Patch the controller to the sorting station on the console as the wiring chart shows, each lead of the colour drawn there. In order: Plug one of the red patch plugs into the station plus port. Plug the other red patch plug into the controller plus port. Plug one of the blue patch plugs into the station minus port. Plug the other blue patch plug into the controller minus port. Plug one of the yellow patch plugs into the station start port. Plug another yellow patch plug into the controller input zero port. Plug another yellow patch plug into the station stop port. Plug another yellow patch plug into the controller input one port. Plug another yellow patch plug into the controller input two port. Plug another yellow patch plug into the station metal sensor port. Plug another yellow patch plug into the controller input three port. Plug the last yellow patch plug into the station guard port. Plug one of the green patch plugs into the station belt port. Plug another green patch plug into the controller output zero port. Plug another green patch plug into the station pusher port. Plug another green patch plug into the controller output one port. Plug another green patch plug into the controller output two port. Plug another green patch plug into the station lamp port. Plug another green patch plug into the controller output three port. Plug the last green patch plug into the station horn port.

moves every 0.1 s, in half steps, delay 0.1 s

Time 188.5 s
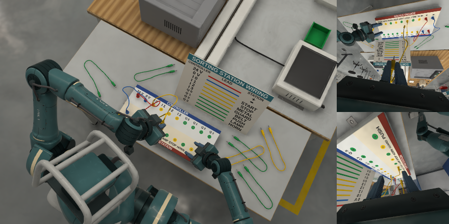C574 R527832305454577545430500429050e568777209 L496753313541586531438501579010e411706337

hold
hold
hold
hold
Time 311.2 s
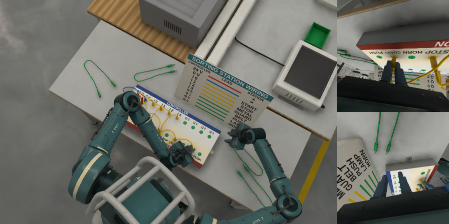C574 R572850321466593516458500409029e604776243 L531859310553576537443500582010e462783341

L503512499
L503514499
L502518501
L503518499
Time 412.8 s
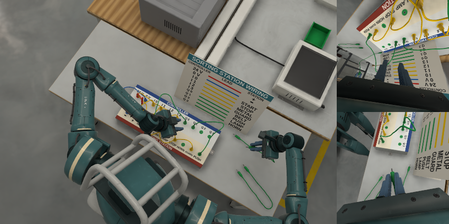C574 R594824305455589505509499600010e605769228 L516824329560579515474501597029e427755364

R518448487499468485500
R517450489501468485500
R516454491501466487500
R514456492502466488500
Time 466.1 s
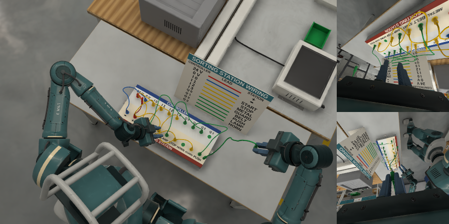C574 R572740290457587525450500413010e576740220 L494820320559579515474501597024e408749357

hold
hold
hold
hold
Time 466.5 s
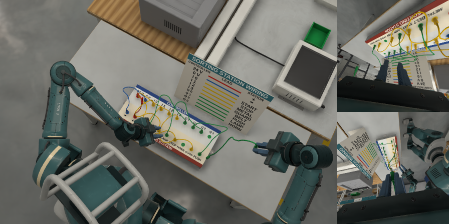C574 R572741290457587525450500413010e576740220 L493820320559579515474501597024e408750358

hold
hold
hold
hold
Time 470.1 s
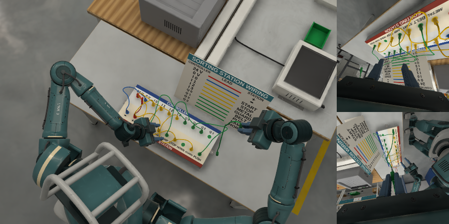C574 R560741307456586525450500413010e574736232 L494820320559579515474501597049e408750357

R469498548
R472500547
R473500543501500503500
R477498538e488488527
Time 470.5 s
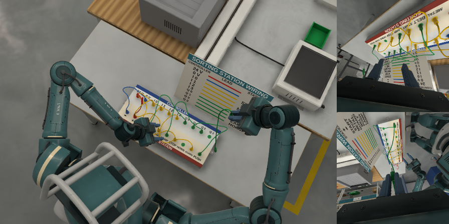C574 R552740319456586525450500413010e571734243 L493820320559579515474501597049e408750357

R479498533
R483498528
R487500523
R490500520
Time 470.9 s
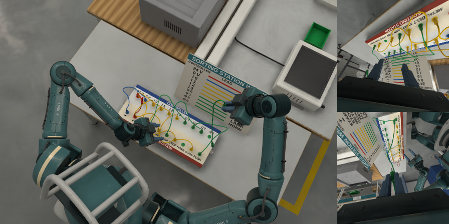C574 R548740326455586525450499413010e569732248 L493820320559579515474501597049e408750357

R492500514
R494500511
R495500507
R499502504
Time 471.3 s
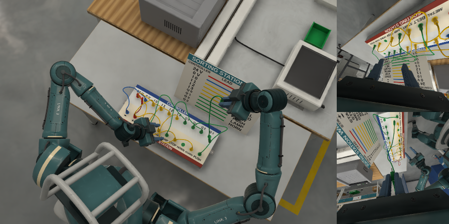C574 R547740328455586525450499413010e568731249 L494820320559579515474501597049e408750357

R499502502
R499500502
hold
R500500500
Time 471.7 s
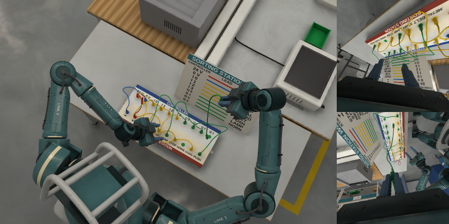C574 R546740329455586525450500413010e568731250 L494820320559579515474501597049e408750357

hold
hold
hold
hold
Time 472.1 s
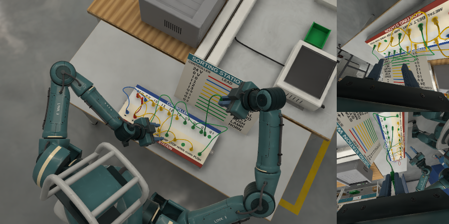C574 R546740329455586525450500413010e568731250 L494820320559579515474501597049e408750357

hold
hold
hold
hold
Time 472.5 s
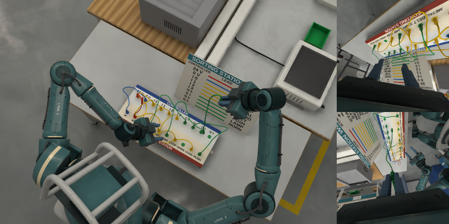C574 R546740329455586525450499413010e568731250 L494820320559579515474501597049e408750357

hold
hold
hold
hold
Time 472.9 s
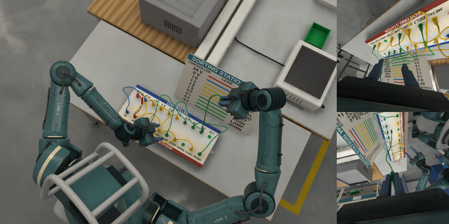C574 R546740329455586525450499413010e568731250 L494820320559579515474501597049e408750357

hold
hold
hold
hold
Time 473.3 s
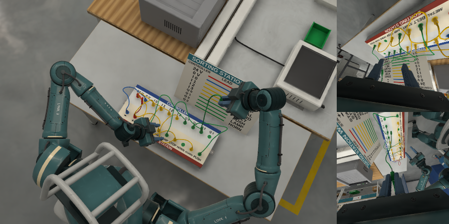C574 R546740329455586525450499413010e568731250 L494820320559579515474501597049e408750357

hold
hold
hold
hold
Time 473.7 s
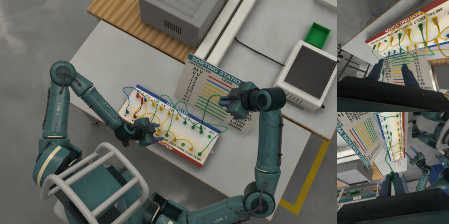C574 R546740329455586525450499413010e568731250 L494820320559579515474501597049e408750357

hold
hold
hold
hold
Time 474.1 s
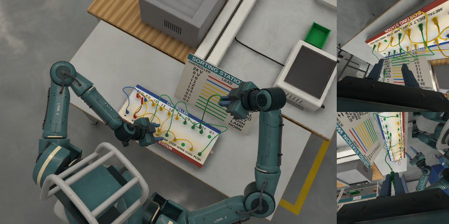C574 R546740329455586525450499413010e568731250 L494820320559579515474501597049e408750357

hold
hold
hold
hold
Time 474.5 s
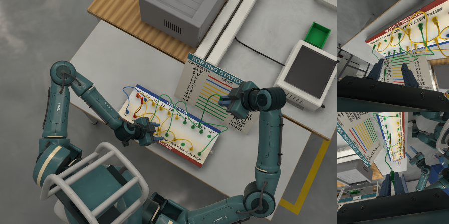C574 R546740329455586525450499413010e568731250 L494820320559579515474501597049e408750357

hold
hold
hold
hold
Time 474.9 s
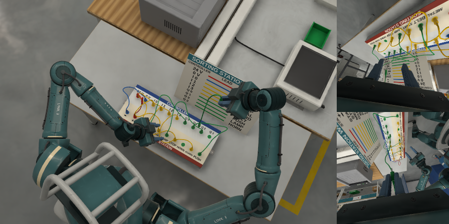C574 R546740329455586525450499413010e568731250 L494820320559579515474501597049e408750357

hold
hold
hold
hold
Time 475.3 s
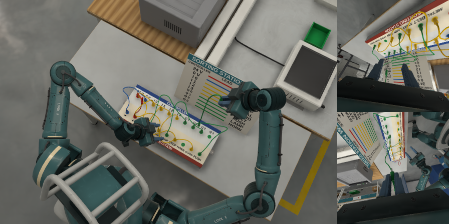C574 R546740329455586525450499413010e568731250 L494820320559579515474501597049e408750357

hold
hold
hold
hold
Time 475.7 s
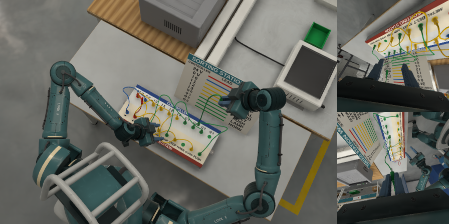C574 R546740329455586525450499413010e568731250 L494820320559579515474501597049e408750357

hold
hold
hold
hold
hold
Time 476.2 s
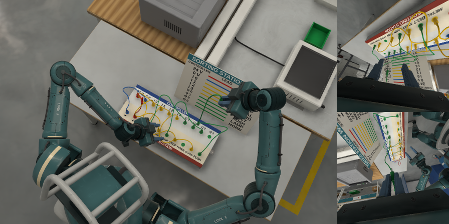C574 R546740329455586525450499413010e568731250 L494820320559579515474501597049e408750357

hold
hold
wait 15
L507502503500500500483
L515502506
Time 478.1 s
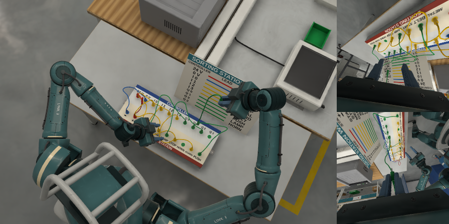C574 R546740329455586525450500413010e568731250 L494820320559579515474501597049e408750357

L529504509501500498500
L541506511
L545508511501500496500
L546508513
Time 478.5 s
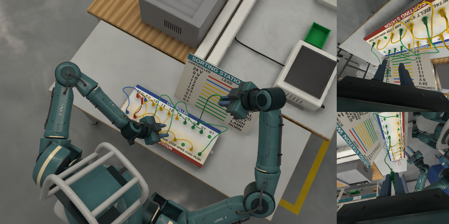C574 R546740329455586525450500413010e568731250 L502822323561578516474500597032e414751357

L548506514501500496500
L551506513
L549508512500500496500e533506493
L549508512
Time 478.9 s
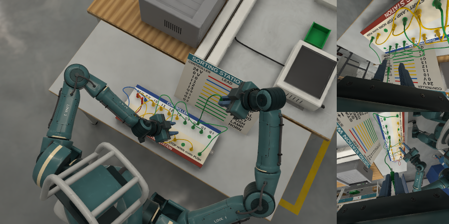C574 R546740329455586525450500413010e568731250 L513823326562576516474501597032e421753356

L549506512501500496500
L551506513
L549506512501500496500
L547506511
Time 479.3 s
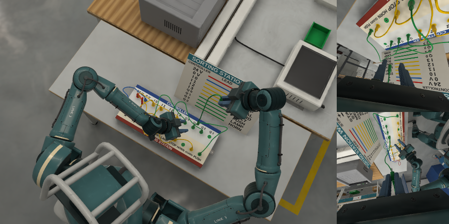C574 R546740329455586525450500413010e568731250 L522825329564575517474500597032e427755355

L543504510
L539502510501500498500
L533500508
L528500506e521498491
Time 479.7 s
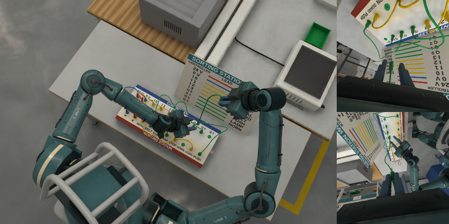C574 R546740329455586525450500413010e568731250 L531826331565574517474500597032e433757353

L520500503e516494491
L514500503
hold
hold
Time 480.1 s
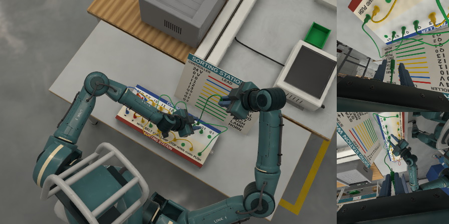C574 R546740329455586525450499413010e568732250 L535826332565574517474500597032e437757351

L500500500
hold
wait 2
L500500500500500500467
hold
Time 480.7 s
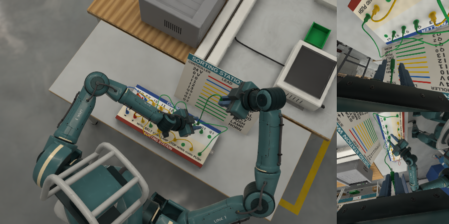C574 R546740329455586525450500413010e568732250 L535826332565574517474500597032e437757351

hold
hold
hold
hold
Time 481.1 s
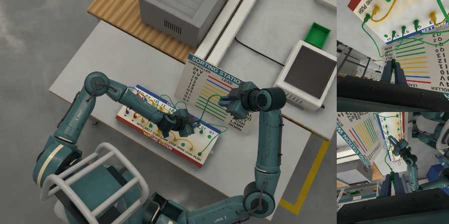C574 R546740329455586525450499413010e568732250 L535826332565574517474500597010e437757351

hold
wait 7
R501514498 L494500498
R501530498 L491500495499498502500
R503554499501498503500e520524482 L484500492499496502500
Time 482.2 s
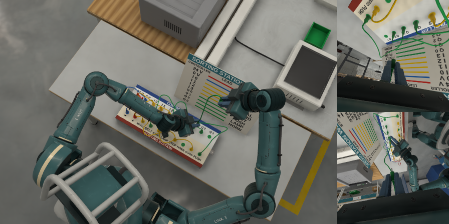C574 R546742329455586525450500413010e568732250 L534826332565574517474500597010e436757351

R505572498e522532476 L479498488499496504500
R508584497503498503500e523540472 L473498486498494506500
R508586495503498503500 L470498484498492506500
R507586492500498504500 L468498484499492504500
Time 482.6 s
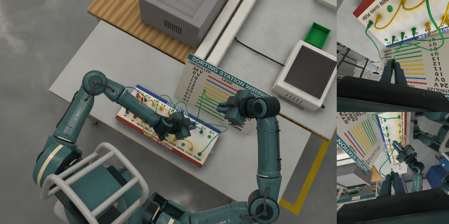C574 R547758328453585526452500413010e573739245 L530825329562576519470501595010e435756351

R505584493501498503500 L466500483499494504500
R507584494503498503500 L466500483498494506500
R508586495503498503500e512534479 L465500485498492506500
R508588495501498503500e508530484 L467498485498492506500
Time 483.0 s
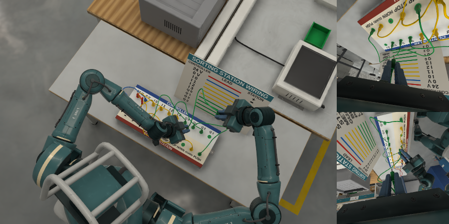C574 R549777327451583526453500412010e577749240 L522825325558579521465501594010e433755352

R504586495501498503500e507532488 L467498485498492506500
R503586497501498503500e506536489 L466498483498492506500
R505580498501498503500e505532493 L466500483498492506500
R503578499502498505500e503530497 L468502484498494506500
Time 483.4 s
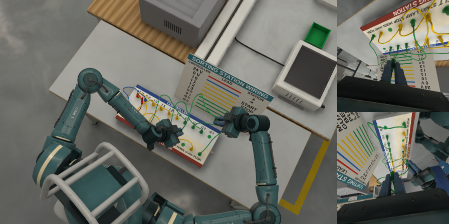C574 R550796326448582526455500411010e578756237 L515825321554581523459501591010e431753353

R500574500502498505500 L470500484498494506500
R501570498501498503500 L470500484498494506500
R503568497501498503500 L473500488499494504500
R503568499503498503500 L482498491499494502500
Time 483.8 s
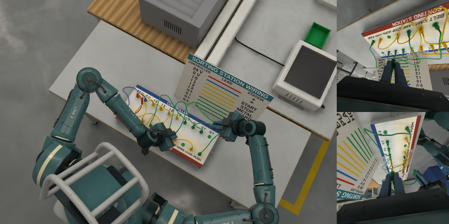C574 R550814326445579526456499410010e579764237 L508825318549584524455501589010e430752353

R501568498503498503500 L489498494
R500566500503498503500 L495500496499500502500
R502566501501498503500e496522509
R502560501501498503500
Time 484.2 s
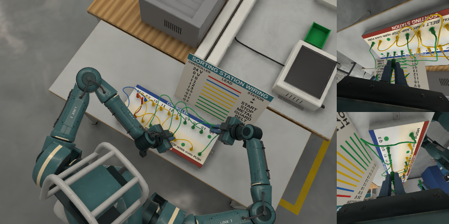C574 R551827326443577527458500409010e579770237 L506825317548584525453501589010e431752353

R500554500
R501550498
R503546499
R502544501
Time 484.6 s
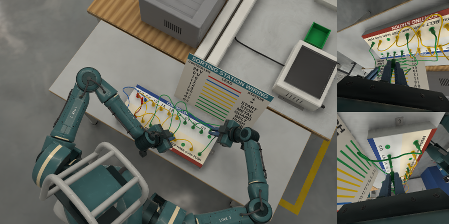C574 R551839325442577526458500409010e578775239 L506825317548584525454501589010e431752353

R502542501
R504538495
R509536493e499510504
R511532493
